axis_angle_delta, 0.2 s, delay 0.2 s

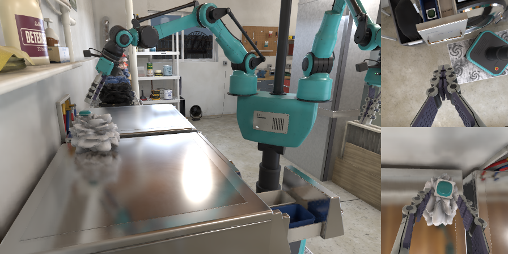R 744 -548 1219, 27 -42 -87, -84 -54 1, 58. L 467 366 1182, 18 -18 -97, -71 -71 0, 0. Camera 1401 271 1385, -83 -48 -28, -50 87 0

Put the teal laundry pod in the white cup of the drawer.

right position: 0.2 -0.4 -1.0
left position: 0.0 0.0 0.0
